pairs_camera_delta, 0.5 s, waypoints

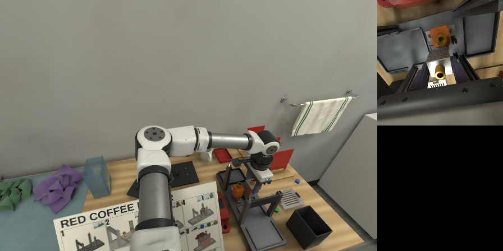R 256 240 676, 1 82 57, -24 -56 80, 43. Base. Camera 681, 0 -82 -57

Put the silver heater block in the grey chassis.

position x=-2 y=+7 z=+5 grip=-10 | base forward=+0 left=+0 turn_left=+0.0
